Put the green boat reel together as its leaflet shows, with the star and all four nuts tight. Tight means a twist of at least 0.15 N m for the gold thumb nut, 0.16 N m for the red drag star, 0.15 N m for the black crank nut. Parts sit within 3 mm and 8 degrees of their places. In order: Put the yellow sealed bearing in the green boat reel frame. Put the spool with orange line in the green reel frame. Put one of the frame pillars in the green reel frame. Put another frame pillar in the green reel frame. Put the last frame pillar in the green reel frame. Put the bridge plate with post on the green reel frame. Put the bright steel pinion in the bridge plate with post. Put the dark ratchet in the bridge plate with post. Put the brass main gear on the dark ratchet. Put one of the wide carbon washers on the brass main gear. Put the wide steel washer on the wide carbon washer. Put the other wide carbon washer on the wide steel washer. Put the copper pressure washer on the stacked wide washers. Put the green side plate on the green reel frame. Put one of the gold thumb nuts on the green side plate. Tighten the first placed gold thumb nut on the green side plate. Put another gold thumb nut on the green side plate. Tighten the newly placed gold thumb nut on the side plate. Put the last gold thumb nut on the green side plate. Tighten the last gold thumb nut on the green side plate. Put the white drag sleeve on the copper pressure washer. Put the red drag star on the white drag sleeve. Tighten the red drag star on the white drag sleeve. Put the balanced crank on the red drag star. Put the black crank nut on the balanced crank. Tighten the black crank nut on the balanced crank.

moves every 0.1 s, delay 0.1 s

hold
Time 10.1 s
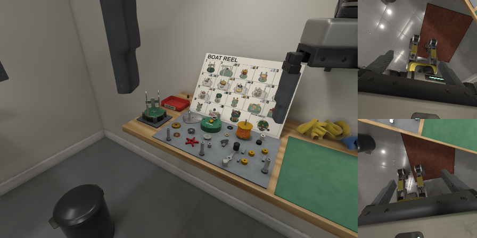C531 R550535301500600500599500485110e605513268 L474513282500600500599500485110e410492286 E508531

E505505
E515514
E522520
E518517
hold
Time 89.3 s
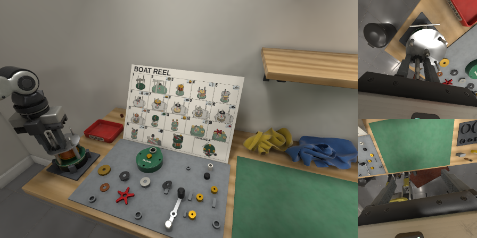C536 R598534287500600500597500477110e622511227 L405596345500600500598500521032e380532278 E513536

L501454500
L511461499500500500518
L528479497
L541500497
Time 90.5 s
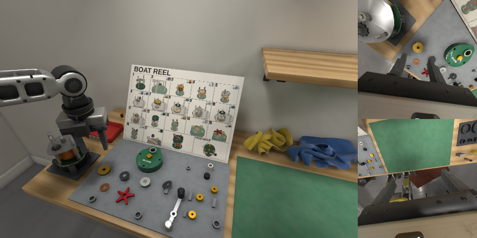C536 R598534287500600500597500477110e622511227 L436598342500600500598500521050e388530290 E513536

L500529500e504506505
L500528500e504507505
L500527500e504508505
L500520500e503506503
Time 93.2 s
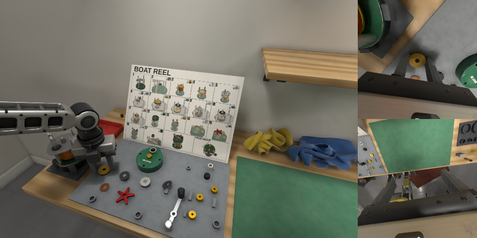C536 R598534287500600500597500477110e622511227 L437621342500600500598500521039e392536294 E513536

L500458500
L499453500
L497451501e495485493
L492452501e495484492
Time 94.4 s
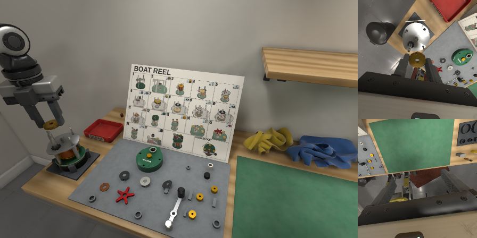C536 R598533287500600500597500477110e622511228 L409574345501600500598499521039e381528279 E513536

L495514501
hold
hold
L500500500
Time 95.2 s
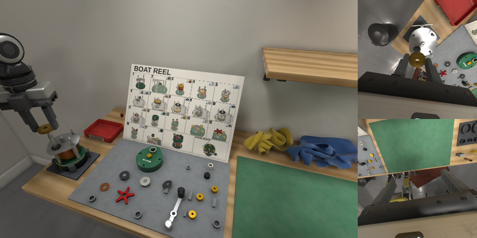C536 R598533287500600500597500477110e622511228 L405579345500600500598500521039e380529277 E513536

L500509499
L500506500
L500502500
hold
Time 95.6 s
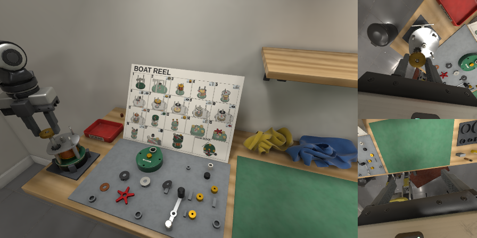C536 R598533287500600500597500477110e622511228 L405583345500600500598500521039e379530277 E513536

hold
L500502500
L500505501
L500509501
L500511500
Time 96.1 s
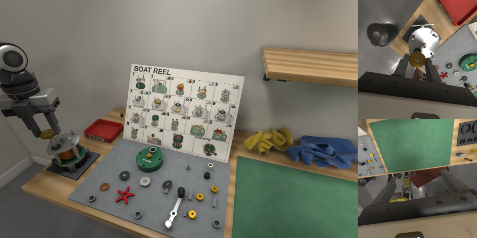C536 R598533287500600500597500477110e622511228 L405584345500600500598500521039e380530277 E513536

L500517500e500500500
L500522499e500500500
L500520500
L500515500
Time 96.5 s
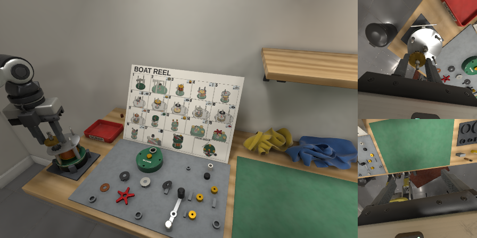C536 R598534287500600500597500477110e622511227 L405592345500600500598500521039e380531277 E513536

L500508500
hold
hold
L500500500500500500515
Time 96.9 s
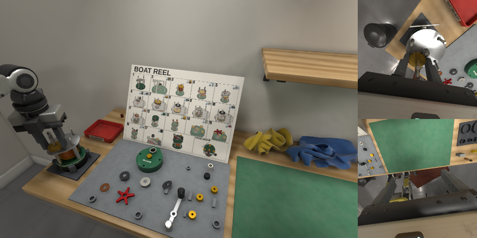C536 R598534287500600500597500477110e622511227 L405596345500600500598500521039e380532278 E513536

L500500500500500500508
hold
hold
L500498500
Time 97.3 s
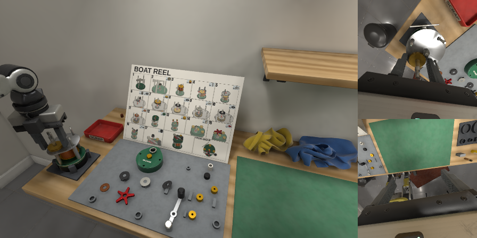C536 R598534287500600500597500477110e622511227 L405596345500600500598500521047e380532278 E513536

L500486500
L500473500
L501462500
L504458500499501500492
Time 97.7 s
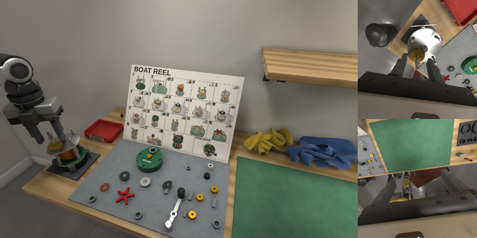C536 R598534287500600500597500477110e622511227 L405588345500600500598500521047e379531277 E513536

L516471497499505500500
L530489495500510500500
L538507494500512501500
L541521493500512500500e507497511
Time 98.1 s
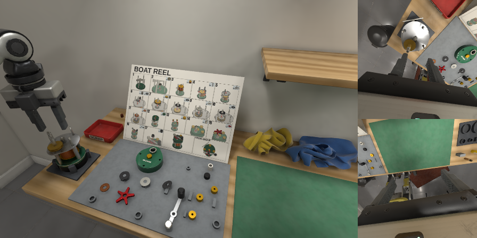C536 R598534287500600500597500477110e622511227 L414578344500600500599500510047e381529279 E513536

L542528493500512499500
L541528492500512499500
L541527491500512500500
L542526492500513500500
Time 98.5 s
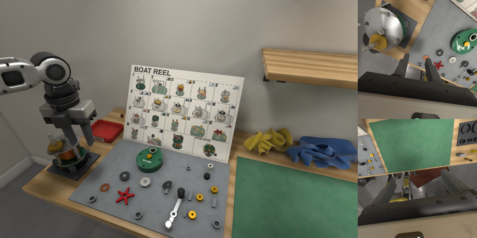C536 R598534287500600500597500477110e622511227 L432590340500600500600500492039e384529285 E513536

L542527492500513499500
L540528492500512499500e519502521
L534530493500510500500
L525530496500507500500
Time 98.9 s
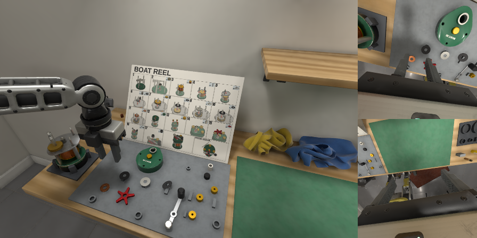C536 R598534287500600500597500477110e622511227 L450602336500600500596500473039e392530294 E513536

L513529497
L504524499500501499500
L500514500
L500504500
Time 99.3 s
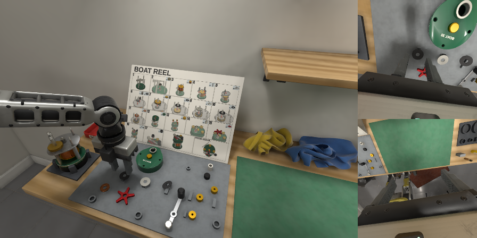C536 R598534287500600500597500477110e622511227 L455614335500600499595500469039e398534299 E513536

hold
hold
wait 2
L500508501
L501516501
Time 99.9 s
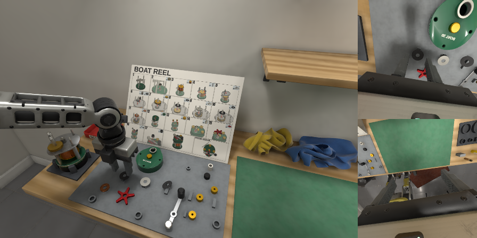C536 R598534287500600500597500477110e622511227 L455614335500600500595500469039e398534299 E513536

L501515500
L501509500
L500504500
hold
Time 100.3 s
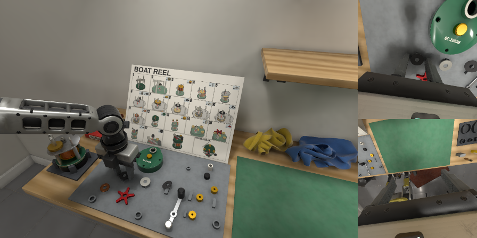C536 R598534287500600500597500477110e622511227 L456620336500600500595500469039e399537300 E513536

hold
L500500500500500500489
hold
hold
hold
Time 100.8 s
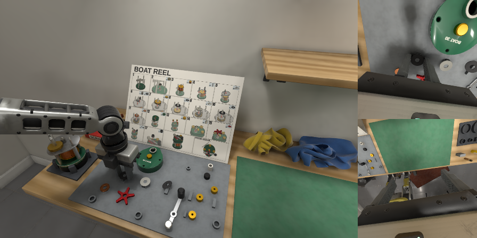C536 R598534287500600500597500477110e622511227 L455620336500600500595500469031e399537300 E513536

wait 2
L500488500
Re500501500 L499475500e496487497
L496463501
L491457502500498501500
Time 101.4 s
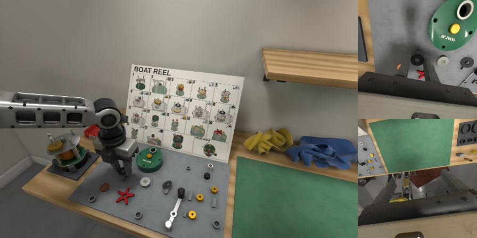C536 R598534287500600500597500477110e622511227 L455612336500600500595500469031e398534300 E513536

L479459504500493501500
L468465506500490500500
L461471507499488500500
L457474508499487500500
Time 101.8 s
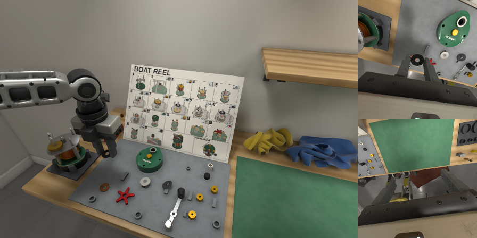C536 R598534287500600500597500477110e622511228 L447597337500600501597500477031e391529293 E513536

L456475509500487500500
L456475508500487501500
L456475508500487501500e490497485
L457475508500487500500e492496487
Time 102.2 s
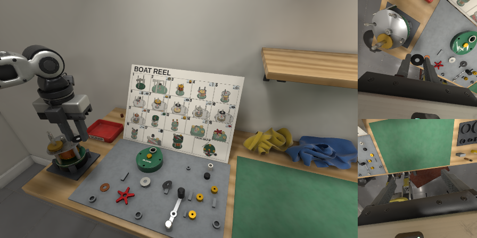C536 R598534287500600500597500477110e622511228 L425584342500600500600500500031e384529284 E513536

L457478508500487500500e493498488
L460483507500488501500e495499491
L472499505500492501500
L486514502500496501500
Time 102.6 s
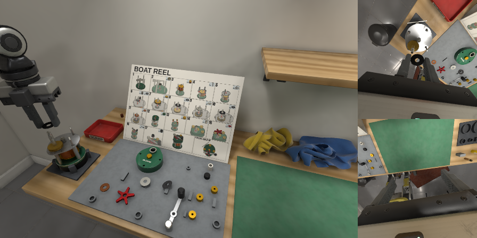C536 R598534287500600500597500477110e622511227 L409576345500600500599500517031e381527279 E513536

L495514501
hold
hold
hold
L500504500
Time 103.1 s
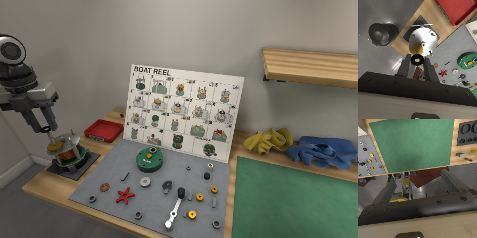C536 R598534287500600500597500477110e622511227 L405580345500600500598501520031e380529278 E513536

L499508500
L499510500
L500510500
L500506500
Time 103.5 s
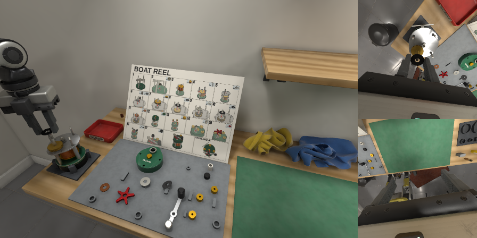C536 R598534287500600500597500477110e622511227 L405582345499600500598501520031e380529278 E513536

L500502500
L500500500
hold
L500500500
L500502500
L500504500
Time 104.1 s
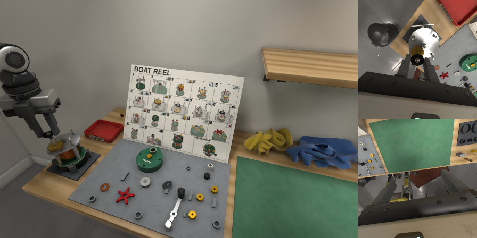C536 R598534287500600500597500477110e622511227 L405584345499600500598501520031e380530278 E513536

L500505500
L500507500
L500513499
L500519500
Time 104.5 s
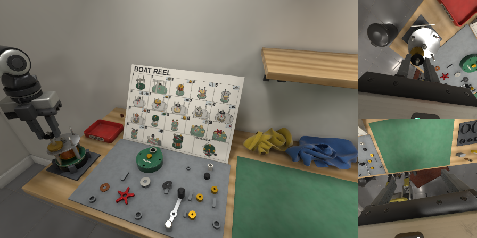C536 R598534287500600500597500477110e622511228 L405586345500600500598501520031e380530278 E513536

L500518500
L500514500
L500508500
hold
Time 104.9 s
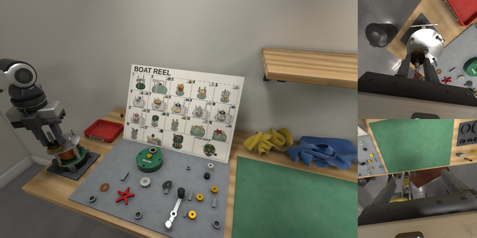C536 R598534287500600500597500477110e622511227 L405594345500600500598501520031e380531278 E513536

hold
hold
L500500500500500500514
L500500500500500500507
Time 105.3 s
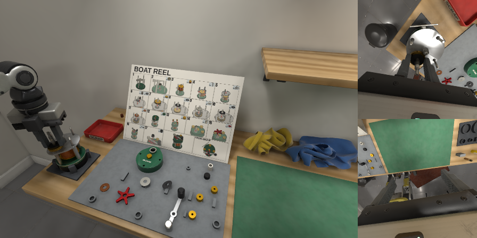C536 R598534287500600500597500477110e622511228 L405594345500600500598500520031e380532278 E513536

L500498500
L499486500
L500472500
L502462500
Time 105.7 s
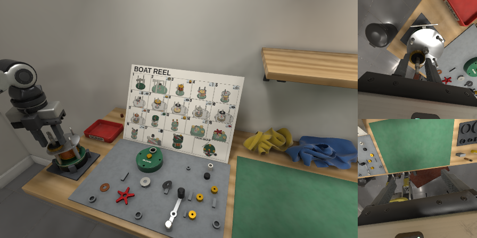C536 R598534287500600500597500477110e622511227 L405592345500600500598500520038e380531278 E513536

L506459499500501500500
L521473496500505500500
L537492493500508500500e505492507
L544509491500509500500
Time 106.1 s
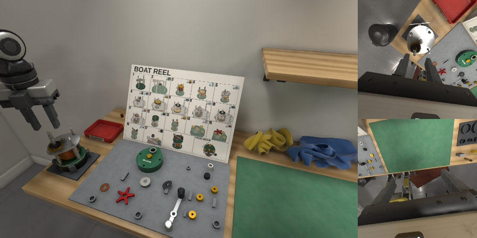C536 R598534287500600500597500477110e622511228 L407577345500600500598500519038e380529278 E513536

L544519490500510500500
L544524490499510500500
L544523491499510499500
L544523490500510499500
